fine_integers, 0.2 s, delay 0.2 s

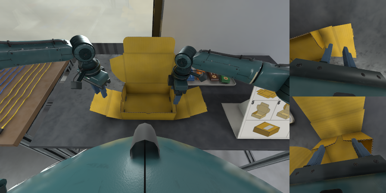R 494 -142 88, 3 0 -100, -100 1 -3, 79. L 460 189 140, 1 0 -100, 51 86 1, 30. Base. Head 0 52. Camera 103 0 563, 62 0 -78, 0 -100 0
49430,-14213,8822,-21976,22159,-330,7944,46011,18863,13983,8194,30204,105,3042,0,0,0,6,9000

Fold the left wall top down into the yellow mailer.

49389,-14290,7863,-22113,22257,-114,7970,44969,27671,13718,911,31392,89,3042,7,0,0,35,8985
